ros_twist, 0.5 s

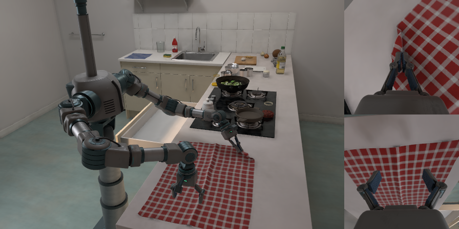R 552 -278 1010, 0 0 -100, -100 0 0, 96. L 688 269 937, 62 -32 -72, -67 -70 -26, 2. Base. Camera 823 -1125 1792, -32 85 -42, 94 34 -4

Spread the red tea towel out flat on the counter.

right_twist: {linear: {x: 0.000, y: 0.000, z: 0.000}, angular: {x: 0.00, y: 0.00, z: 0.00}}
right_gripper: {position: 0.096}
left_twist: {linear: {x: -0.037, y: -0.030, z: 0.053}, angular: {x: 0.00, y: 0.00, z: 0.00}}
left_gripper: {position: 0.005}
cmd_vel: {linear: {x: 0.000, y: 0.000}, angular: {z: 0.000}}
